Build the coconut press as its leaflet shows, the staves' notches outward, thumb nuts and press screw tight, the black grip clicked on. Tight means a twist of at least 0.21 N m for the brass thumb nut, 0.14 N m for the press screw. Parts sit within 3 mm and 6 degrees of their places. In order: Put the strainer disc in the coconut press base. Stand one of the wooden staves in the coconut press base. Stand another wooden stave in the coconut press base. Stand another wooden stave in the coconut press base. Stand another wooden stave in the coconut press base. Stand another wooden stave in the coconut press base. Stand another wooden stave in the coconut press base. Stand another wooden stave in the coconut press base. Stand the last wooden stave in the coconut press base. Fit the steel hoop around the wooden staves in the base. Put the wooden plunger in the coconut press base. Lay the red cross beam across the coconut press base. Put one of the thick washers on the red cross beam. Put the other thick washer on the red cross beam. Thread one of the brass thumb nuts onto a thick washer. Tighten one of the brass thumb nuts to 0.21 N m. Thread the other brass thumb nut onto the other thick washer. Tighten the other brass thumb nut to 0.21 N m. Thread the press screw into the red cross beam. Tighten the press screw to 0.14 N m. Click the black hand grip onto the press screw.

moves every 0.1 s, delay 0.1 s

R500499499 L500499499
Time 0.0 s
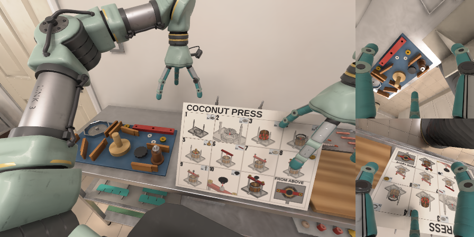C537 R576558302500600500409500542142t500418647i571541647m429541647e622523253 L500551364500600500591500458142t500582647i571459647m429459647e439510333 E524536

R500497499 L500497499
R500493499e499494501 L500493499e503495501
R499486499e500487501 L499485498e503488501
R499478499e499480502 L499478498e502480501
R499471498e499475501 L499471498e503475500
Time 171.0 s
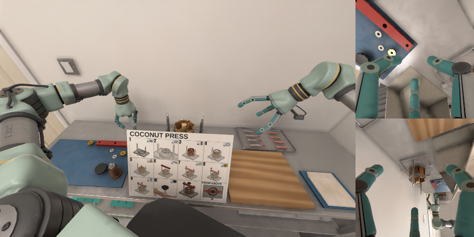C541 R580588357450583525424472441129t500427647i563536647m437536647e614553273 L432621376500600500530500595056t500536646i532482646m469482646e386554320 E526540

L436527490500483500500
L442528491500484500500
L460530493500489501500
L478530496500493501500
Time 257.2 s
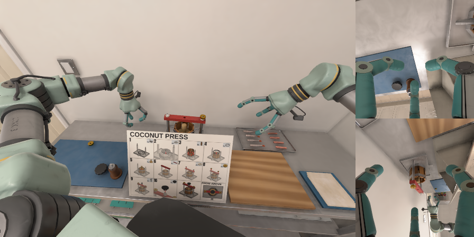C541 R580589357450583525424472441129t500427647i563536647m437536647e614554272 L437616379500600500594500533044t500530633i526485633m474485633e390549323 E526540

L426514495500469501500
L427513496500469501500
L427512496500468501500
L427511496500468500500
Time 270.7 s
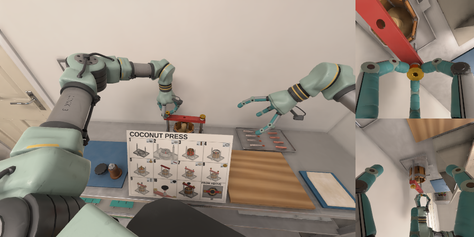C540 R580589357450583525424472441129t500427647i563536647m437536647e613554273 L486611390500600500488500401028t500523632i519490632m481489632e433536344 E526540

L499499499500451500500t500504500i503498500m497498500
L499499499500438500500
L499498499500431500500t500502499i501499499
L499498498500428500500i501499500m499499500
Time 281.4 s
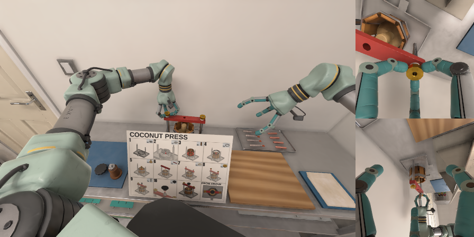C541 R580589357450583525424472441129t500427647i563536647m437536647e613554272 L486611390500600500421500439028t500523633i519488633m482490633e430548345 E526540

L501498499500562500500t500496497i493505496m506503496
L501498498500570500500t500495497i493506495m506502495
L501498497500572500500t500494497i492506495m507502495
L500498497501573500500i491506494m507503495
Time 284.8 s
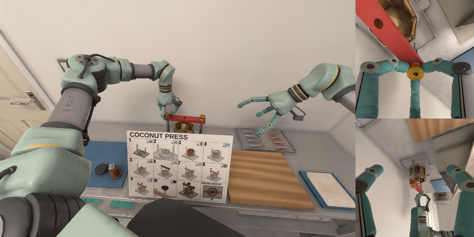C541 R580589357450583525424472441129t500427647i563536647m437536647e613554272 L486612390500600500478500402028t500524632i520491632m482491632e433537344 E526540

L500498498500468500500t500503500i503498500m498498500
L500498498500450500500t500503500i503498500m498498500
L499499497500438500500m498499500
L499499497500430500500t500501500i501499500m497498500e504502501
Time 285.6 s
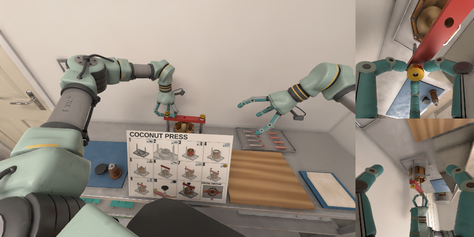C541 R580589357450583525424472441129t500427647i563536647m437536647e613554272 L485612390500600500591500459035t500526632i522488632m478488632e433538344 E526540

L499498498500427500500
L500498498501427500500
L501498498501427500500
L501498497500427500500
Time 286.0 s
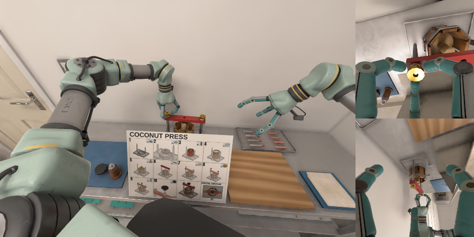C541 R580589357450583525424472441129t500427647i563536647m437536647e613554272 L485611390500600500590500544036t500526632i522487632m478488632e432539344 E526540

L500498497500427500500
L500498498500427500500
L501498498500427500500
L501498499500427500500
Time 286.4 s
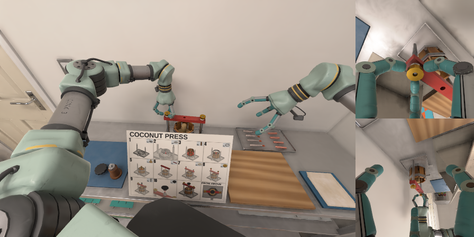C541 R580589357450583525424472441129t500427647i563536647m437536647e613554272 L485611389500600500524500597036t500526632i522487632m478488632e431541344 E526540

L501499498500427500500
L500499499500427500500
L500499498500427500500
L500498499500427500500
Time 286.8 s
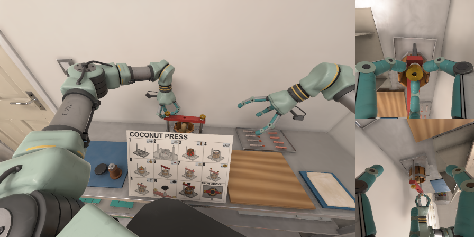C541 R580589357450583525424472441129t500427647i563536647m437536647e613554272 L486611390500600500432500573036t500526632i522487632m478488632e431543344 E526540

L501498499500427500500
L501498499500427500500
L500498499500427500500e507505503
L500499498500427500500
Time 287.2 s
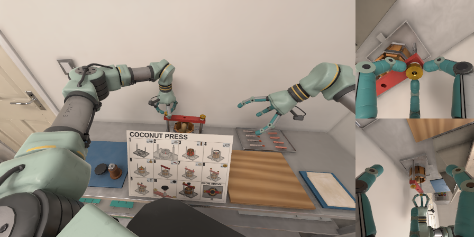C541 R580589357450583525424472441129t500427647i563536647m437536647e613554272 L486611390500600500400500505036t500526632i522487632m478488632e431546345 E526540

L500499499500428500500
L500499498500436500500
L499499498500446500500
L499498498500466500500
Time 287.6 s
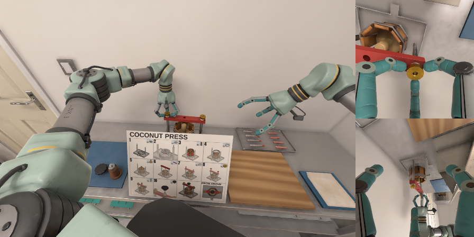C541 R580589357450583525424472441129t500427647i563536647m437536647e613554272 L486612390500600500426500433036t500526632i522487632m478488632e431548345 E526540

L500498498
hold
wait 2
Lt500495500i496502500m504502500
L500499498500504500500
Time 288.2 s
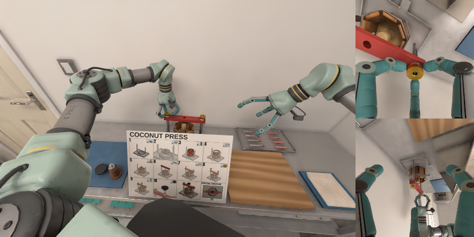C541 R580589357450583525424472441129t500427647i563536647m437536647e613554272 L486611390500600500437500423035t500526632i522488632m478488632e430548345 E526540

L501499498501517500500i496502500
L501499498501532500500t500502500i496502500m504502500
L501499498501550500500t500500499i498501499m501500500
L500499498500562500500t500497498i495503497m505502497
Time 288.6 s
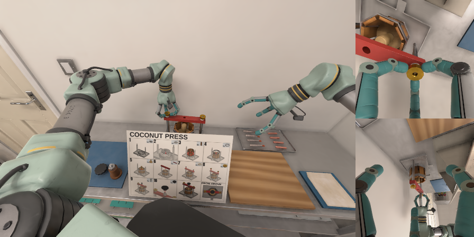C541 R580589357450583525424472441129t500427647i563536647m437536647e613554272 L486612390500600500420500440028t500524632i518489633m481490632e430547345 E526540

L500499498500570500500t500495498m505502497
L500498498500572500500t500495498i495505496m506503496
L500498498500573500500t500495498i494506496m506504496
L500498498500573500500t500494497i493506495m507504496
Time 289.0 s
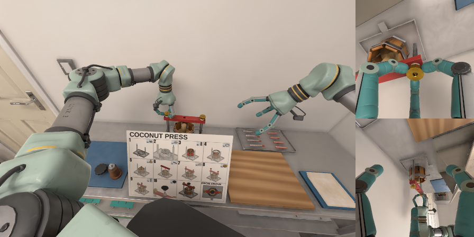C541 R580589357450583525424472441129t500427647i563536647m437536647e613554272 L486612390500600500404500528026t500522632i518489632m482490631e431545345 E526540

L499498498500573500500i492507494m508505495
L499497499500573500500t500493497m509505495
L499497499500573500500
L499498499500573500500t500494497
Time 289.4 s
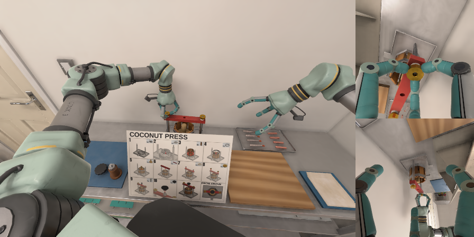C541 R580589357450583525424472441129t500427647i563536647m437536647e613554272 L486612389500600499451501587025t500522632i518489632m483490631e431543344 E526540

L499498499500573500500
L499498499500573500500
L499498500500573500500
L499498500500573499500
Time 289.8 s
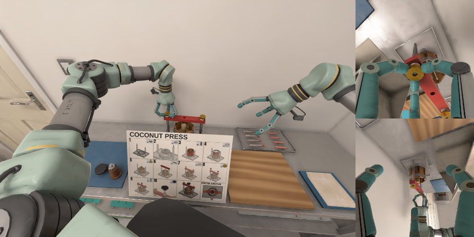C541 R580589357450583525424472441129t500427647i563536647m437536647e613554272 L485612389500600499535501594025t500521632i518489632m482490632e432541344 E526540

L499497500500573499500
L499497499500573499500
L500498500501573500500
L500498500501573500500
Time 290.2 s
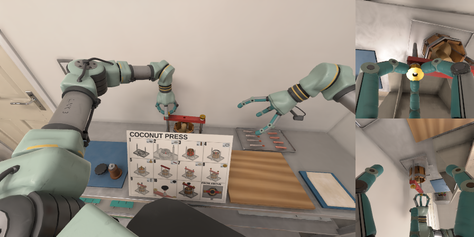C541 R580589357450583525424472441129t500427647i563536647m437536647e613554272 L485612389500600499598500522025t500522632i517490632m482490632e432540344 E526540

L500498500500573500500
L500498500500573500500
L500498500500573500500
L501498499500574500500
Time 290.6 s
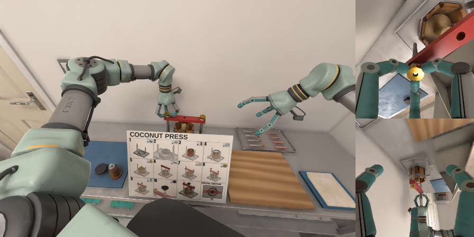C540 R580589357450583525424472441129t500427647i563536647m437536647e613554272 L485612390500600500586500448025t500522632i517490631m482490632e433539344 E526540

L501498499500574500500m508506494
L501498499500572500500
L501498499500564500500
L500498499500554500500
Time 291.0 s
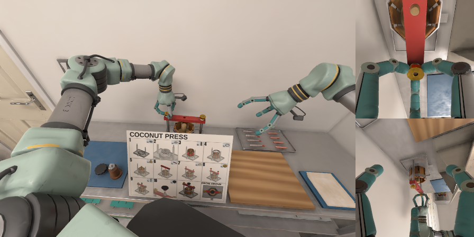C541 R580589357450583525424472441129t500427647i563536647m437536647e613554272 L485612390500600500515500401025t500522632i517490631m482491631e433537344 E526540

L500498498500534500500
L500498498500517500500t500494497i494506496m506504496
Lt500495497i496505497m505503497
hold
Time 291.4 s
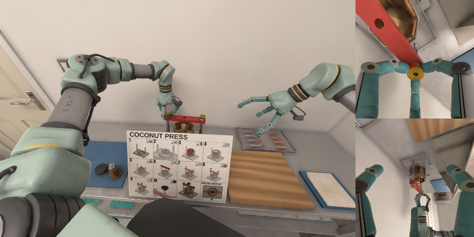C541 R580589357450583525424472441129t500427647i563536647m437536647e613554272 L485612390500600500476500403025t500522632i518491632m482491631e433537344 E526540

Lt500495498
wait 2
L500498498500499500500t500498499i498502499m502502499
L500498498500496500500t500500499i499500500m501500500
L500498498500484500500t500501500i501499500m499499500
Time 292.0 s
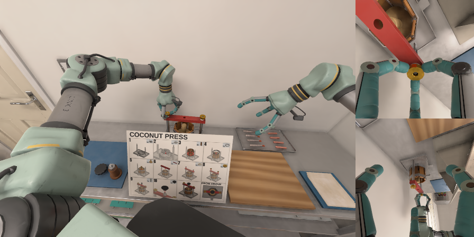C541 R580589357450583525424472441129t500427647i563536647m437536647e613554272 L485612390500600500476500403027t500523632i519491632m482491632e433537344 E526540

L500498498501470500500t500503500i502499500m498499500
L500498498501452500500t500503500i503498500m497499500
L500498498501440500500e504502501
L500499498500433499500i502498500m497498500
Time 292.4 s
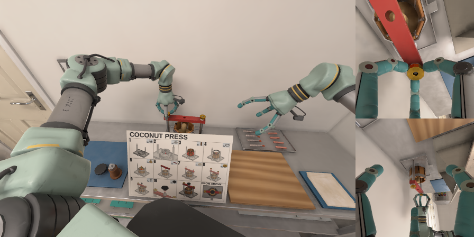C541 R580589357450583525424472441129t500427647i563536647m437536647e613554272 L485612390500600500525500403033t500527632i521489632m480489632e433537344 E526540

L499499498500431500500
L499498498500430500500i501499500
L499498498500430500500
L500498498500430500500t500500501m499499501
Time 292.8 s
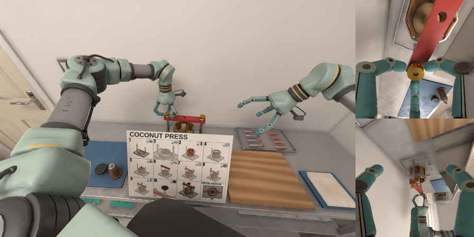C541 R580589357450583525424472441129t500427647i563536647m437536647e613554272 L485612390500600500583500445036t500527632i523487632m478488632e432538344 E526540

L500498498500430500500
L500498498500430500500
L500498498501430500500
L500498497500430500500
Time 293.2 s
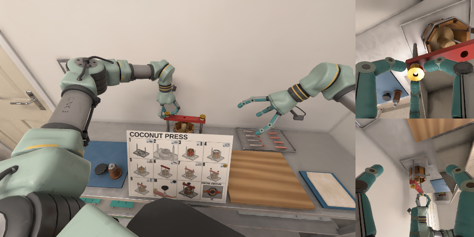C541 R580589357450583525424472441129t500427647i563536647m437536647e613554272 L485611390500600500594500535037t500527633i523487632m477487633e432540344 E526540

L500499497500430500500
L501498498500430500500
L500499499500430501500e505503501
L501498499500430500500
